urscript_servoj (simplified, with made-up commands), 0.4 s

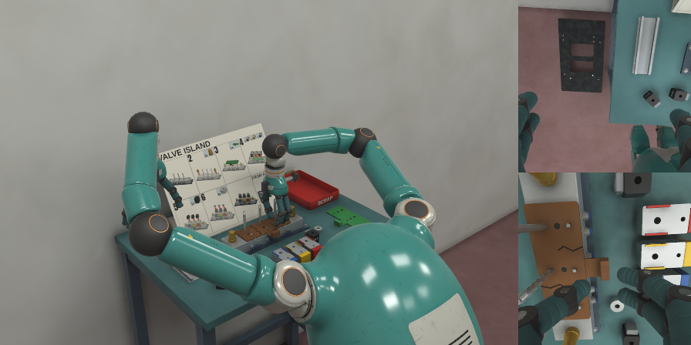R joints 136 53 -73 103 111 -97 -98, 455 -40 105, 0 1 -100, -100 0 0, 26, tips 0 -23 145, 12 20 146, -12 20 146. L joints 169 86 -104 84 -61 115 -57, 470 346 261, 0 0 -100, 0 -100 0, 126, tips 0 75 145, 12 -74 147, -12 -74 147. Torso joints 322. Base. Camera -750 920 1007, 72 -54 -44, -61 -79 -3
right: servoj([2.3734, 0.9197, -1.2715, 1.7908, 1.9450, -1.6940, -1.7028])
right: rq_move(203)
right: set_thumb([0.000, -0.023, 0.145])
right: set_index([0.012, 0.020, 0.146])
right: set_middle([-0.012, 0.020, 0.146])
left: servoj([2.9462, 1.5060, -1.8193, 1.4676, -1.0583, 2.0136, -0.9923])
left: rq_move(0)
left: set_thumb([0.000, 0.075, 0.145])
left: set_index([0.012, -0.074, 0.147])
left: set_middle([-0.012, -0.074, 0.147])
set_torso([0.322])
set_base([0.000, 0.000, 0.0000])

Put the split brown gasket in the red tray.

right: servoj([2.3380, 0.9228, -1.3211, 1.8355, 1.9023, -1.6250, -1.6922])
right: rq_move(226)
right: set_thumb([0.000, -0.017, 0.145])
right: set_index([0.012, 0.014, 0.147])
right: set_middle([-0.012, 0.014, 0.147])
left: servoj([2.9490, 1.5045, -1.8181, 1.4643, -1.0582, 2.0171, -0.9925])
set_torso([0.320])
set_base([0.000, 0.000, -0.0001])
